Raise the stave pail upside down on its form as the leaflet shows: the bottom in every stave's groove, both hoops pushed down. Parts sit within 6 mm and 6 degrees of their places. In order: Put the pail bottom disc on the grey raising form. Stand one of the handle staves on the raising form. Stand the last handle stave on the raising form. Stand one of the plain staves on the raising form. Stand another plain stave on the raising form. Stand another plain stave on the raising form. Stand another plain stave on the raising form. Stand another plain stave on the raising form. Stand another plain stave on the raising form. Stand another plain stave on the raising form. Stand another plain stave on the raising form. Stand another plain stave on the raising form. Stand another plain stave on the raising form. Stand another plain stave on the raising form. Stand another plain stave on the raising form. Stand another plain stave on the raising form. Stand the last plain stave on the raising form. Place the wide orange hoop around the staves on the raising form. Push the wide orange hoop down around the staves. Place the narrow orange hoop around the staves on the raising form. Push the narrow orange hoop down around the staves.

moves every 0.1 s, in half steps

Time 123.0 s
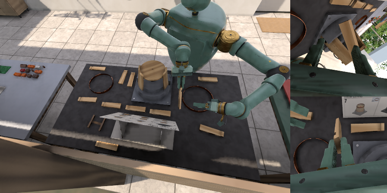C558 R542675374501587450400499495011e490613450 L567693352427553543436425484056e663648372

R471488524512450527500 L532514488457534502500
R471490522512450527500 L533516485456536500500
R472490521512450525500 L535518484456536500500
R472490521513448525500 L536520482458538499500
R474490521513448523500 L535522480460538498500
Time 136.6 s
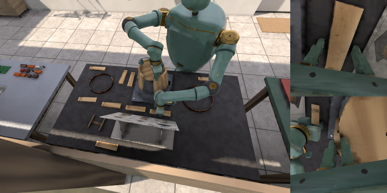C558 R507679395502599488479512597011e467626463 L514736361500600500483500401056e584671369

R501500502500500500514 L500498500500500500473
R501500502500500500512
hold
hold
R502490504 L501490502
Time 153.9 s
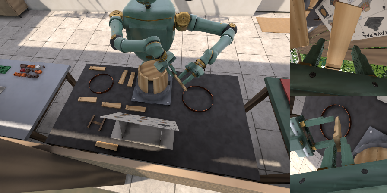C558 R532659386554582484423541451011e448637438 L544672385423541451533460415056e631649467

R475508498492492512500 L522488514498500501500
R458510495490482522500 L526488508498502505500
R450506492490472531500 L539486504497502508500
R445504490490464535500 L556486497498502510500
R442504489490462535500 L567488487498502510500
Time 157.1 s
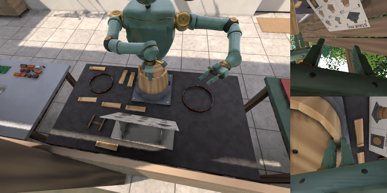C558 R498678395497599489483488402011e438639437 L574667378417526452537462415056e634643475

R501500502500500500515
R501500502500500500512
hold
hold
R499490503
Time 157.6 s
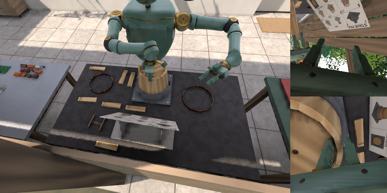C558 R498678395497599489483489402023e438639437 L574667378417526452537462415056e634644475

R500476504
R491464509502510499533 L498498501500500500474
R475460513503528501500
R449466523503542501500 L501500502
R424476537504548498500
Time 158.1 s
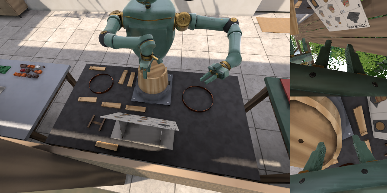C558 R490670399495599491461490409056e433630439 L575667378417526452537462415030e634644475

R407488547505548498500 L501500502
R404500550504546498500e399480528 L499500503
R408512553504544498500e404496530 L502502504
R409522557504542498500 L503502503
R413534559504538498500 L501502502
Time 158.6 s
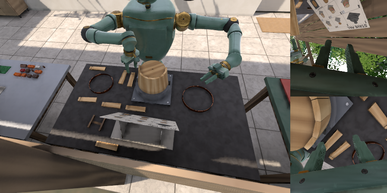C558 R465672412495600494427492432056e406626447 L575668378417526452537462415030e634643475

R419540559504538498500 L501500502
R426550560504538498500
R431558562504538498500 L501502502
R439564563504538498500 L501502502
R447570562504538498500
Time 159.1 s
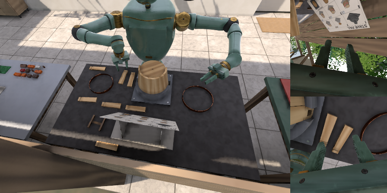C558 R447687428496600498408495462056e385631460 L575668379417526452537462415030e634643476

R457574559504536498500e448546545 L501500502
R463580559501538497500e456554544
R471584557501540497500 L501500502
R478588554501542497500
R487586548501544497500
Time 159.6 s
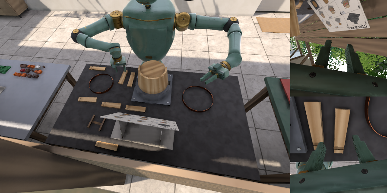C558 R438711443498600500400498499056e374645471 L576669379417526452537462415030e634643476

R493586543501546497500
R497574532499540498500
R499550518499528498500 L500500500
R501526506499516498500
R501510502 L501500502
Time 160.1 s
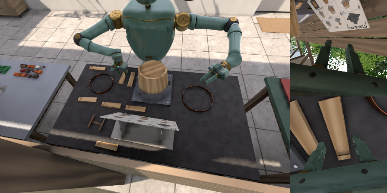C558 R438725449499600500404499527056e372654476 L576669379417526452537462415030e634643476

hold
hold
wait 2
R498510496
R498522495497498499500
R498530496
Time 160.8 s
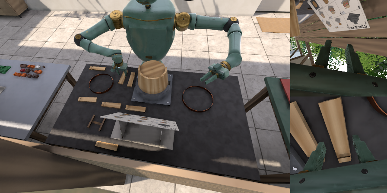C558 R437728448500600500403500526056e372656476 L576669379417526452537462415030e634643476

R498532496
R501528497
R500522500
R501514502
R500508500
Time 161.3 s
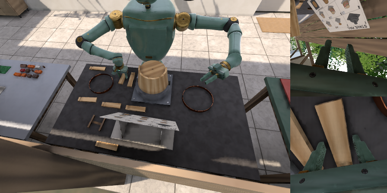C558 R437735448500600499403500525056e373660476 L576669379417526452537462415030e634643476

R500504500
hold
hold
R500500500500500500473
hold
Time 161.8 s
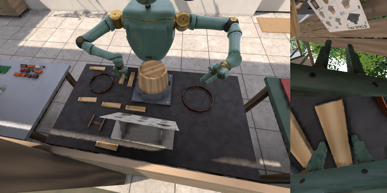C558 R437736448500600499403500525041e373660476 L576669379417526452537462415030e634643476

hold
R499498503
R499496503
R500484500
R502466499500502500500 L496496502499502498500
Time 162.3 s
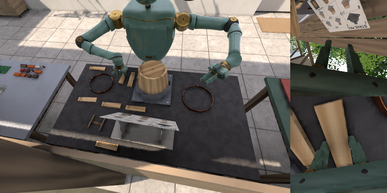C558 R437733448500600499403500526040e373660476 L576669379417527452537462415030e634643476

R505446496506510495500 L472482506493512494500
R508432488512518488500 L444466512484524490500
R514422472517526479500 L424452517476536487500
R520416458521532473500 L419444519473542484500e484520450
R527414448520534471500 L418438522469544481500e478512442
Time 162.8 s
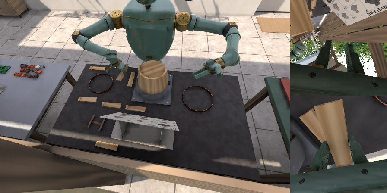C558 R441713441518598511412511547040e371650476 L558658382409530472507443418030e631647468

R532416444516532473500 L418434522469542479500
R536420440514530472500 L418436522468540477500
R539424436512530473500 L420438521468538477500
R542426433511530471500 L420440521468536477500
R544428432509530472500 L419442519467534475500
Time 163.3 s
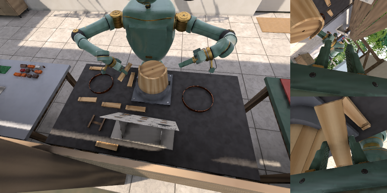C558 R451692423546588514434524572040e375643469 L536641388411545494466425444030e621647449

R548432432506530471500 L421446518463532473500
R552434430504530470500 L422450516461530472500
R556436431502530471500 L423458513461530472500
R558438430501532469500 L426466512460528470500
R562440428499534468500 L431474507458524471500
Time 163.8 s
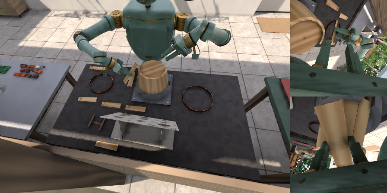C558 R466674404571571500465534587040e382642462 L515630391426567497434426486030e604634432

R563440430496534467500 L435482503458520471500
R564440429493534466500 L442492498455518470500
R563440430493534466500 L449502495454516471500
R559436432491534467500 L456512489454514471500
R553438437489534470500 L466518487455510474500
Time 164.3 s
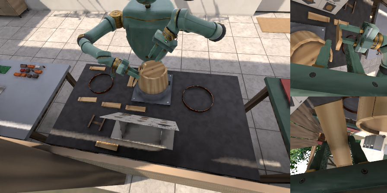C558 R483658385585546473505544590040e389644455 L500630389445580476417450525030e590621427

R536452453491522480500 L477516488465506481500
R523468472496510491500 L488512492477504488500
R509486487 L496506495489502494500
R503496497
hold
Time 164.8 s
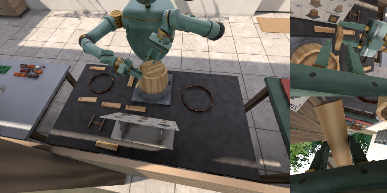C558 R487652379585539465515545588040e393643452 L498632387451580466414462534030e587619426

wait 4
L501500502
hold
hold
L501498502
hold
L498502501
L494510496498504501500
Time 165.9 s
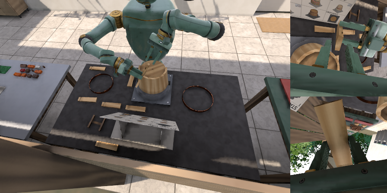C558 R487652379585539465515545588040e393643452 L498633387451580466414461534030e587619426

L490516493
L489516494497502499500
L491514495499502498500
L495510498
L497504499
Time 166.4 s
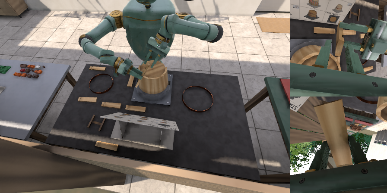C558 R487652379585539465515545588040e393643452 L496637385450580466415462536030e586621425

L498500501
hold
L501498502500500500470
L501500502
hold
hold
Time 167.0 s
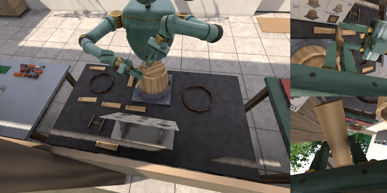C558 R487652379585539466515545588040e393643452 L496637385450580466415462536011e586621425

hold
hold
R501498502500500500516
hold
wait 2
R493496503
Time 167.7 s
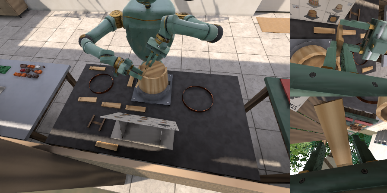C558 R487652379585539466515545588056e393643452 L496637385450580466415462536011e586622425

R478490510
R460490514501502506500 L502500504498500501500
R445500514503508516500 L506504508
R430516514504510524500 L519512513501498497500
R414530513506510528500 L539518518503494492500
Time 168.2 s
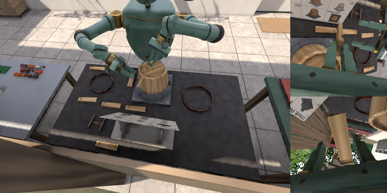C558 R472653382577551462514545588056e386638458 L499639387452581466414463535011e588622425

R405540513506510528500 L555520519506488489500
R402546512507508525500 L566518520509486485500
R404550511508508523500 L571516521510486484500
R406552510508508523500 L573518520510488484500
R407552509509506520500e476498530 L572518522510488484500
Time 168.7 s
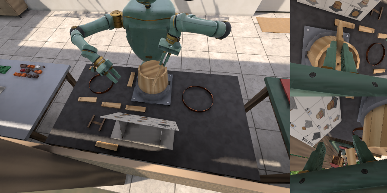C558 R446666385561569460511542590056e377637468 L517644392467588467406473522011e598621431

R407554509509504520500 L571520525513486485500
R407554509509504520500 L568522529513484485500
R410556510508506518500 L563526533512486483500
R410556510508506518500 L558530540514486483500e529496524
R412556509510504517500 L547536547517484484500e520494520
